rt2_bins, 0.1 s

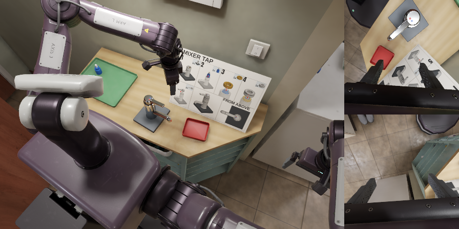R 379 -483 326, 0 0 -100, 0 100 0, 110. L 476 78 282, -1 0 -100, 72 70 -1, 75. Base. Camera 12 -248 1052, 39 28 -88, 54 -84 -2

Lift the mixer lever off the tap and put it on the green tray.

0 128 128 128 128 128 128 0 123 140 121 128 128 99 90 128 128 128
